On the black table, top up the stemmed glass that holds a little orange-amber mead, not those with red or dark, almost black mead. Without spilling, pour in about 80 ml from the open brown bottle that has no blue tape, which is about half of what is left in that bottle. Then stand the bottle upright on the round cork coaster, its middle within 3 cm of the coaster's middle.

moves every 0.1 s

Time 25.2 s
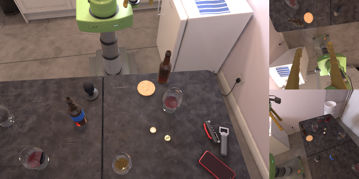C559 R504644445500600500401500484096e433559572

R500499501
R502501500
R504507499499500500500
R508516496497501500500
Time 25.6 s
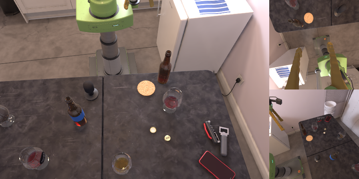C559 R505646444500600499401500484096e434559572

R513525492495502500500
R519534488493502500500
R523540486492503501500
R524542487491503501500
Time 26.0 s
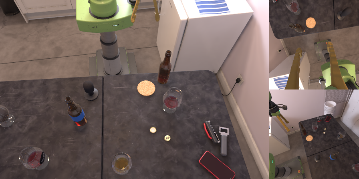C559 R512660439499600491401498487096e437557564

R525543487490503500500
R526542489489503500500
R527542490488504500500
R528542491487504500500
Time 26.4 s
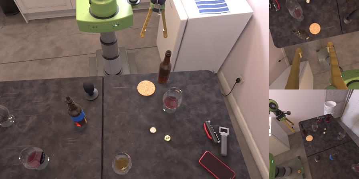C559 R524679434497597475400495493096e444556553

R527540493487504500500
R528538495486505500500
R527535497484505500500
R525530500483505501500
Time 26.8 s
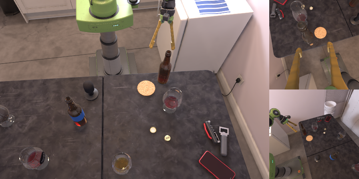C559 R537698431493587452400493503096e457557540

R523525503483506501500
R520520505484506500500
R516515506484506501500
R512510507484506501500
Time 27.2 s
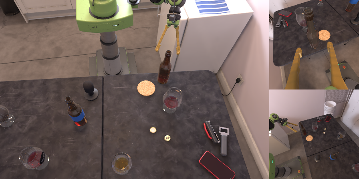C559 R545707432487572432401494513096e474561531

R510507507483506501500
R505503506483506501500
R502500506484506501500
R499498505486505501500
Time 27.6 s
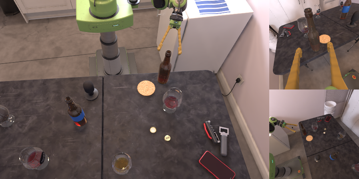C559 R547709435480553417403498522096e491566527

R497497503488504501500
R496497501491503501500
R498498501494502501500
R499498501497502501500
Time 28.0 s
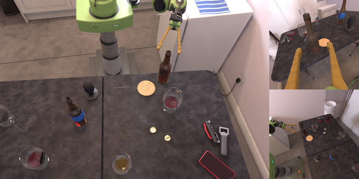C559 R545708435477542413403500526096e498570526

hold
hold
hold
hold
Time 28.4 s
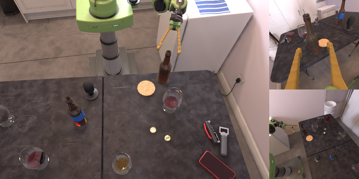C559 R545708435476542413404500527096e499571525

hold
R500499502
R500499503
hold
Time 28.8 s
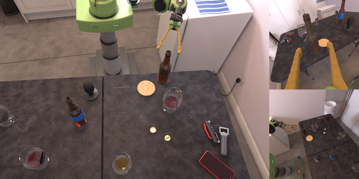C559 R545708435476542413404500527096e499571526

hold
R500499500
R499502496
R498505491
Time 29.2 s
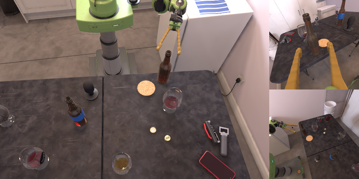C559 R545709434476542413404500527096e499571525

R496510481
R493514473
R491516468
R491516469
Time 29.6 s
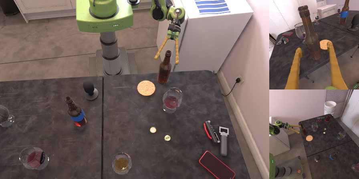C559 R543714423476542413404500527096e503575517

R492513474
R494510479500500500460
R496506487500500500460
R497503493500500499460
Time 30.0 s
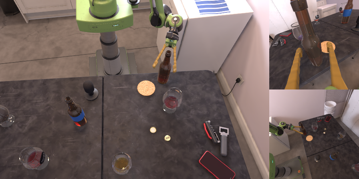C559 R540719413475542413404500527091e505579509

R499501497500500499460
R500500500500500500460
R500499501500500500460
R500499502500500500460
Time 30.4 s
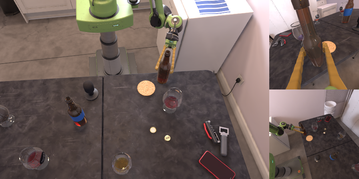C559 R540720412476542413404500527062e505579508

R499499501500500500460
R500499501500500500490
R500499501500500500490
R500499501500500500490
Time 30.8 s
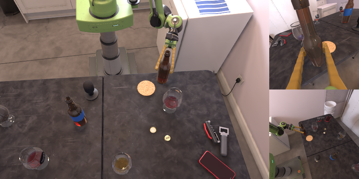C559 R540720412476542413404500527062e505579508

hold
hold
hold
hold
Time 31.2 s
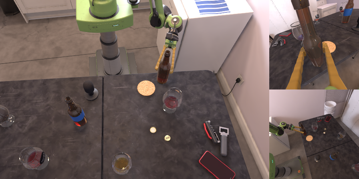C559 R540720412476543413404500527062e505579508

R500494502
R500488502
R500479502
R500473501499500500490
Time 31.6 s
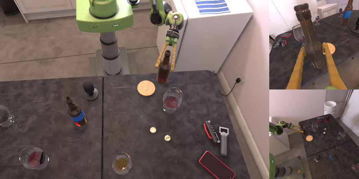C559 R540714412476543413404500527064e502576511

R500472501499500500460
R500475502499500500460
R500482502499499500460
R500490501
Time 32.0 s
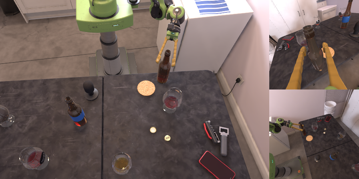C559 R539705412476542413404500526063e493570517

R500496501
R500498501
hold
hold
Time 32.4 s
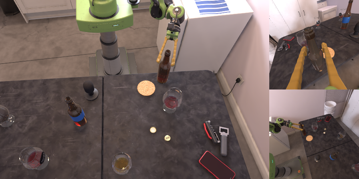C559 R539704412476542412404500526053e493570517

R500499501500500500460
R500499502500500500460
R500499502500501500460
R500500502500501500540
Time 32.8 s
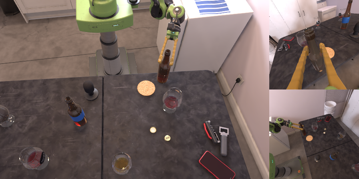C559 R539704412476542412404501527041e493570518

R500501501500500500540
R500501501501499500540
R500499501501500501540
R500498502500500500540
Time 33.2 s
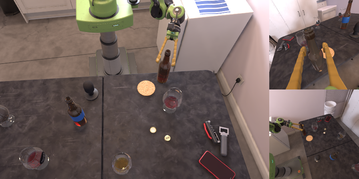C559 R539704412476542413404500527067e493570517

R501499502500500500533
hold
hold
hold
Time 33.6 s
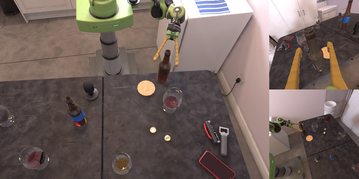C559 R540704412476542413404500527096e493570518

R500499501
R500500501
R500504502
R500509503
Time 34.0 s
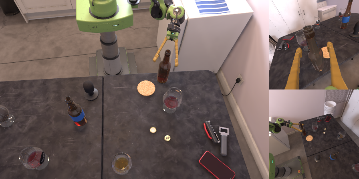C559 R539706412476542413404500527096e493570517

R500518503
R500525502
R500526502
R500522502500500500460
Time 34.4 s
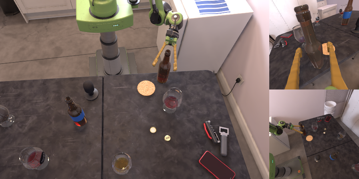C559 R539716413476542412404500526096e502576511

R500515502500500500460
R501509501501500500460
R500504501501501500460
R500500502500501500460
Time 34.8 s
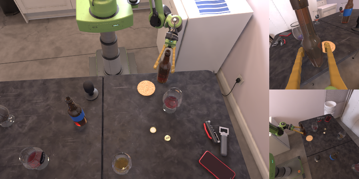C559 R539720413476542413404500527073e506579509

R500499502500500500460
R500499501500500500460
R500499501500500500460
R500499501500500500490
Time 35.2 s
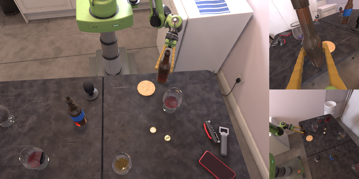C559 R539720413475542413404500527062e506579509

R500499501500500499490
R500499501500500499490
hold
hold
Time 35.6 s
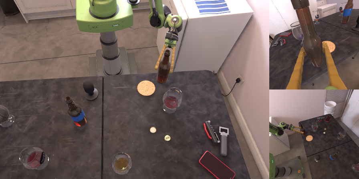C559 R539720413476542413404500527062e506579509

hold
hold
R500494501
R500488501
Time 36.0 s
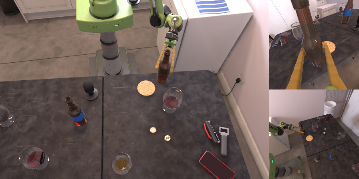C559 R539719412476542413404500527062e505579509

R500479502
R500472503
R500471502
R500474502
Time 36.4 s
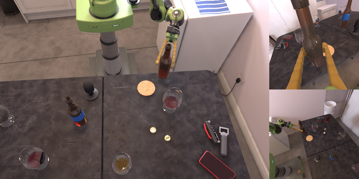C559 R539708413476543413404501527062e497572515

R500482501
R500489501
R500495501
R500497502
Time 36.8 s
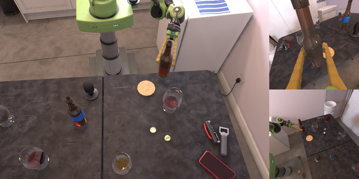C559 R539704412476542413404501527062e493570518

hold
hold
R497498497500500501500
R492496492501500502500
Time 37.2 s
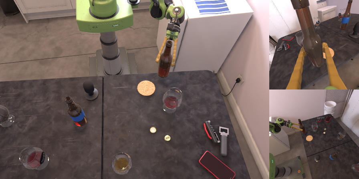C559 R539704411476542413404499527062e493570517

R484495483502500504500
R477494474503500507500
R471494466504500509500
R467495463504500510500
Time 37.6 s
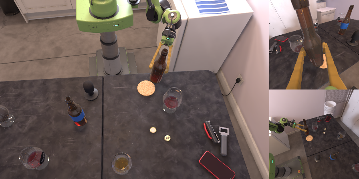C559 R530703400472544415404490527062e488569514

R466496462504500510500
R466497461505500511500
R465497461505500511500
R465498461504500511500
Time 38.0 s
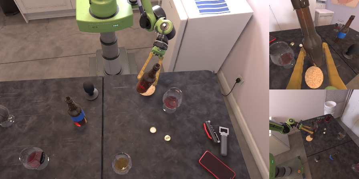C559 R513702381464545418408471525062e483570506

R465499461504500511500
R466500460505500511500
R466500460505501511500
R466500461505500511500
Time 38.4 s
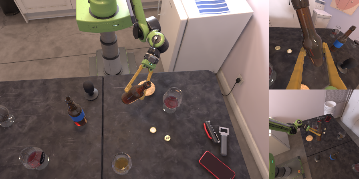C559 R498703363456545422414455522062e480573497

R466501461505500512500
R465501461505500512500
R466502461506500512500
R466502461506500512500
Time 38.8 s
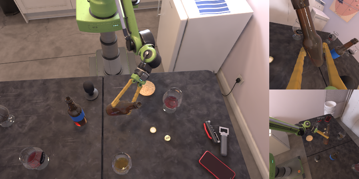C559 R484704345449543426423438517062e477579486

R465502461506500513500
R466503461506500514500
R467503461506500514500
R468503462506500514500
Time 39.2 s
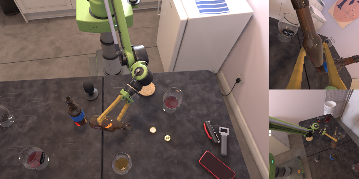C559 R469706327441539430437423511062e474587473

R469503464507500515500
R471504466507500515500
R475503471506500514500
R479502477505500513500
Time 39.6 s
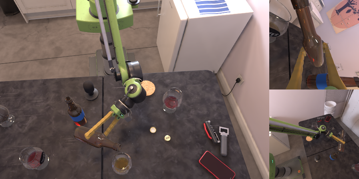C559 R457709313433533433454411502062e472596462

R485501483504500510500
R490500488504500508500
R493499493503500506500
R496499496
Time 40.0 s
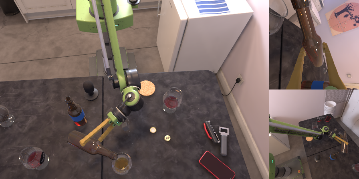C559 R453710308430529435464407498062e471602457

R498499499500500502500
R500498501
hold
hold
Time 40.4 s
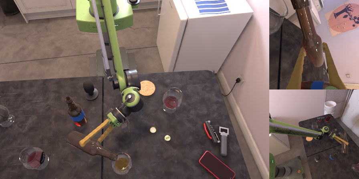C559 R453710308429528435465406498062e471603456

hold
hold
hold
R500497501
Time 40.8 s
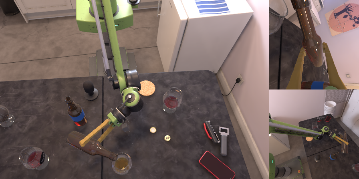C559 R453710308429528435465406498062e471603456

hold
hold
hold
R499495502502500503500
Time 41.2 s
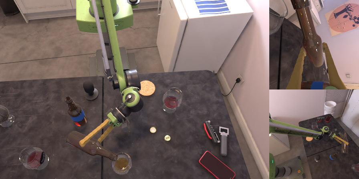C559 R453709308429528435466406498062e471603456

R499491503504500507500
R499487503505500511500
R499484503506500514500
R499483503507500515500
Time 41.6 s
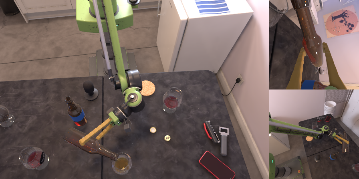C559 R452704309425521437482402489062e472603456

R500483503506500513500
R500486502504501510500
R500490501503501507500
R500493501502500505500
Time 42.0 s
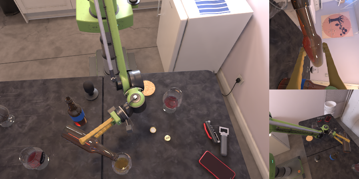C559 R452700309423515438495402483062e473603456

R500494501
R500495501500500502500
R500496501501500502500
hold
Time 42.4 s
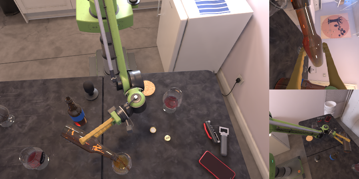C559 R452699309422513438498402482062e473604456

hold
hold
hold
hold
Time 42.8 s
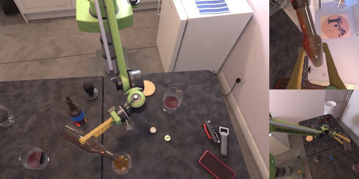C559 R452699309422513438498402482062e473604456

hold
hold
hold
hold
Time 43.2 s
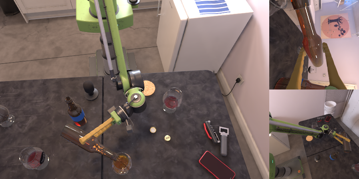C559 R452699309422513438498402482062e473604456

hold
hold
hold
hold
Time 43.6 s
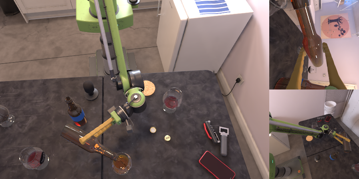C559 R452699309422513438498402482062e473603456

hold
hold
hold
hold
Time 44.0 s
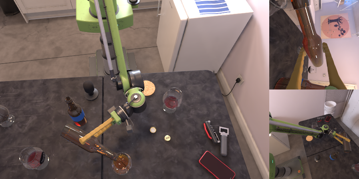C559 R452699309422513438498402482062e473603456

hold
hold
hold
R500499501499500499500
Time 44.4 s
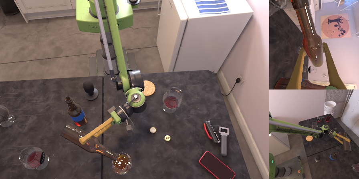C559 R452699309422513438498402482062e473603456

R500503501498500496500
R501507501496500493500
R502512501494500488500
R502515500493500485500
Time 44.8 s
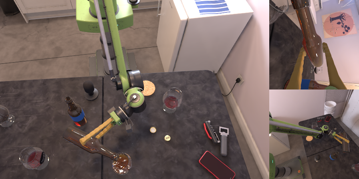C559 R453704309424519437484402489062e473604456

R503514501492500483500
R506512503492500483500
R510506509492500483500
R513502515492500483500
